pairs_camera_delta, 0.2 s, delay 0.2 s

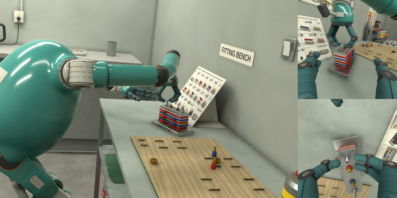R 94 16 1897, -11 96 24, 87 -2 49, 29, tips 0 -23 130, 12 22 131, -12 23 131. L -16 -9 1931, 83 30 -47, -53 15 -83, 126, tips 0 75 145, 12 -74 147, -12 -74 147. Base. Camera 583, 11 -97 -24

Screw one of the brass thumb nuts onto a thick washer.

R: position x=+2 y=-25 z=-21 rotation rx=+0.0 ry=+0.0 rz=-0.1 grip=+1 thumb thumb_x=+0 thumb_y=-1 thumb_z=+0 index index_x=+0 index_y=+0 index_z=+0 middle middle_x=+0 middle_y=+0 middle_z=+0 | L: position x=+0 y=+0 z=+0 | base forward=+0 left=+0 turn_left=+0.0
